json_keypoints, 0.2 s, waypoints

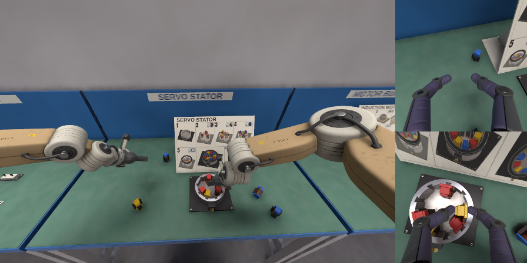R 442 -104 69, 42 6 -90, 18 -98 2, 23, tips 0 -20 145, 0 19 146. L 526 259 150, 65 -11 -75, -17 -99 0, 38, tips 0 28 146, 0 -27 146. Base. Head -1 37. Camera 106 -1 613, 80 -2 -60, -2 -100 0
{"right": {"points": [391.4, -111.6, 176.9, 438.4, -83.2, 68.2, 446.3, -125.0, 69.0], "thumb": [0.0, -19.7, 144.8], "index": [0.0, 19.4, 146.1]}, "left": {"points": [448.2, 273.0, 240.8, 520.8, 230.6, 150.3, 530.8, 288.1, 150.3], "thumb": [0.0, 27.9, 145.9], "index": [0.0, -27.0, 146.4]}, "base": [0.0, 0.0, 0.000], "head": [-0.023, 0.640]}

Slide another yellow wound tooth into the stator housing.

{"right": {"points": [391.5, -111.6, 176.5, 437.2, -76.0, 67.6, 447.7, -132.1, 68.7], "thumb": [0.0, -27.2, 145.4], "index": [0.0, 27.5, 146.1]}, "left": {"points": [448.4, 273.1, 240.7, 520.9, 230.6, 150.2, 530.9, 288.3, 150.1], "index": [0.0, -27.9, 146.0]}}
